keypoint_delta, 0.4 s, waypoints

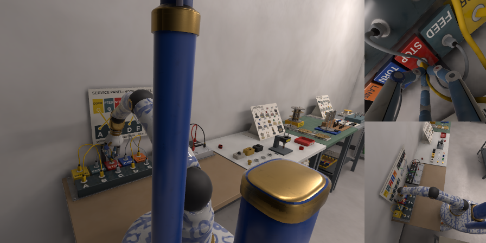R -357 520 960, -23 96 16, -78 -28 56, 6, tips 0 -9 146, 11 6 147, -9 6 147. Base. Camera 611, 2 30 95, 100 -6 0

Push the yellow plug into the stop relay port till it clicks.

R501506499504501497496499503t500515492i479488486m522487485 B500500500
